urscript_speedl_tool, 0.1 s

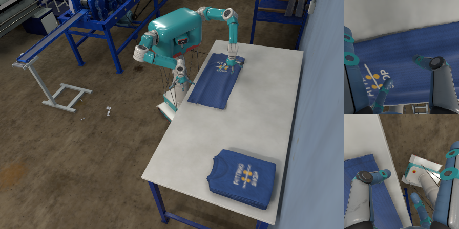R -67 1335 1501, -2 100 5, -15 -5 99, 55, tips 0 -35 123, 95 0 110, 0 34 123, -96 0 109. L 326 1334 1654, -2 100 6, 16 6 -98, 55, tips 0 34 124, 96 0 109, 0 -34 123, -96 0 108. Base. Camera 1425, -8 74 67, 99 11 0

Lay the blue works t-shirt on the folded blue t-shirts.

speedl(in_tool([-0.149, 0.129, 0.016, 0.04, -0.02, 0.38]), a=5) # right
rq_move(143) # right
set_thumb([0.000, 0.000, 0.000]) # right
set_index([0.000, 0.000, 0.000]) # right
set_middle([0.000, 0.000, 0.000]) # right
set_ring([0.000, 0.000, 0.000]) # right
speedl(in_tool([0.014, 0.029, 0.010, -0.03, -0.02, 0.38]), a=5) # left
rq_move(143) # left
set_thumb([0.000, 0.000, 0.000]) # left
set_index([0.000, 0.000, 0.000]) # left
set_middle([0.000, 0.000, 0.000]) # left
set_ring([0.000, 0.000, 0.000]) # left
set_base([0.000, 0.000, 0.00])
